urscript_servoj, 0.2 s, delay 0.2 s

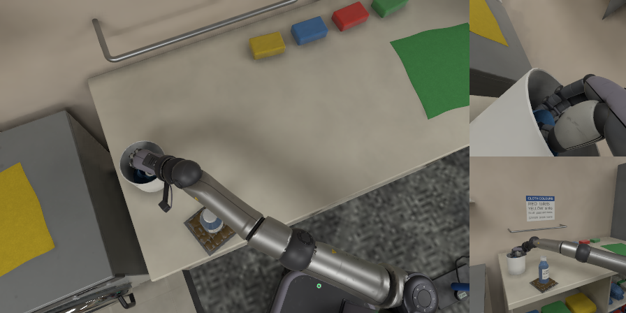R joints 106 -7 -53 28 -110 33 159, 785 -209 991, 34 -3 -94, 94 -8 34, 9, tips 12 31 103, 18 52 105, 3 53 105, -11 53 103. Torso joints 680. Camera 460 -53 1877, 11 -30 -95, -93 -38 1
servoj([1.8473, -0.1136, -0.9262, 0.4939, -1.9242, 0.5805, 2.7728])
rq_move(225)
set_thumb([0.012, 0.031, 0.103])
set_index([0.018, 0.052, 0.105])
set_middle([0.003, 0.053, 0.105])
set_ring([-0.011, 0.053, 0.103])
set_torso([0.680])

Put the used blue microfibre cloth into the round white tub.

servoj([1.9338, -0.1501, -0.8992, 0.5878, -1.8821, 0.5471, 2.6913])
rq_move(162)
set_thumb([0.012, 0.018, 0.105])
set_index([0.018, 0.060, 0.105])
set_middle([0.003, 0.061, 0.105])
set_ring([-0.010, 0.060, 0.102])
